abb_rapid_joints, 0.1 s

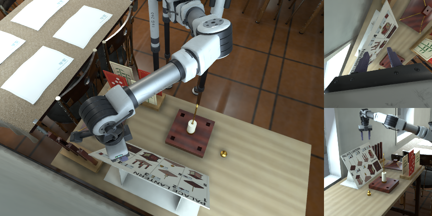R joints -30 112 96 72 67 91 15, 840 -78 332, 0 0 -100, -83 -56 0, 52. Torso joints 681. Base. Camera 995 98 929, -47 -12 -88, -21 98 -3
MoveAbsJ [-29.7,112.3,96.2,72.2,67.1,91.1,14.7], vmax, fine, tool0;
g_MoveTo 51.5;
Set_torso [680.8];
Set_base [0.0,0.0,0.0];

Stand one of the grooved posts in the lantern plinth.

MoveAbsJ [-28.8,112.2,96.3,71.7,67.2,91.2,15.2], vmax, fine, tool0;
g_MoveTo 35.5;
Set_base [-0.1,0.1,0.0];
